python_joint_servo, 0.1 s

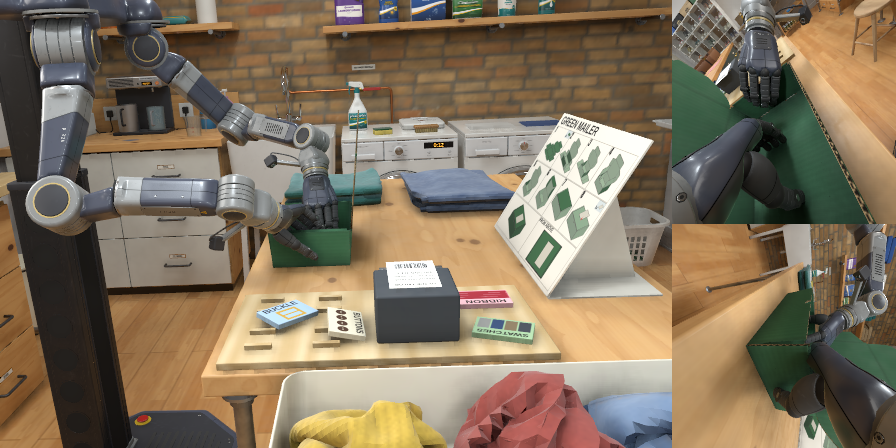R joints 77 28 -85 82 80 -55 -122, 506 -180 890, 66 12 -74, -8 99 8, 4, tips 16 38 123, 21 57 124, 5 57 124, -12 58 121, -27 59 110. L joints 18 46 -73 63 72 -56 -50, 498 -29 877, 1 -1 -100, -16 99 -1, 75, tips 15 -1 124, 21 -90 125, 4 -92 125, -12 -92 121, -28 -94 108. Torso joints 695. Base. Camera 627 -1327 1283, -6 96 -28, 100 5 -5
right.servo_j([1.343, 0.488, -1.478, 1.433, 1.404, -0.956, -2.137])
right.gripper.move(0.004)
right.move_thumb(0.016, 0.038, 0.123)
right.move_index(0.021, 0.057, 0.124)
right.move_middle(0.005, 0.057, 0.124)
right.move_ring(-0.012, 0.058, 0.121)
right.move_little(-0.027, 0.059, 0.110)
left.servo_j([0.316, 0.811, -1.272, 1.103, 1.256, -0.973, -0.878])
left.gripper.move(0.075)
left.move_thumb(0.015, -0.001, 0.124)
left.move_index(0.021, -0.090, 0.125)
left.move_middle(0.004, -0.092, 0.125)
left.move_ring(-0.012, -0.092, 0.121)
left.move_little(-0.028, -0.094, 0.108)
torso.move(0.695)
base.move(0.000, 0.000, 0.000)

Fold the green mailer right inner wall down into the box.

right.servo_j([1.327, 0.482, -1.466, 1.394, 1.423, -0.948, -2.178])
right.gripper.move(0.000)
right.move_thumb(0.011, 0.051, 0.118)
right.move_index(0.020, 0.053, 0.123)
right.move_middle(0.005, 0.052, 0.122)
right.move_ring(-0.012, 0.056, 0.120)
right.move_little(-0.027, 0.058, 0.109)
left.servo_j([0.303, 0.803, -1.276, 1.066, 1.257, -0.965, -0.898])
left.gripper.move(0.073)
left.move_thumb(0.015, -0.004, 0.125)
left.move_index(0.021, -0.091, 0.125)
left.move_middle(0.004, -0.091, 0.126)
left.move_ring(-0.012, -0.092, 0.122)
left.move_little(-0.027, -0.093, 0.108)
torso.move(0.693)
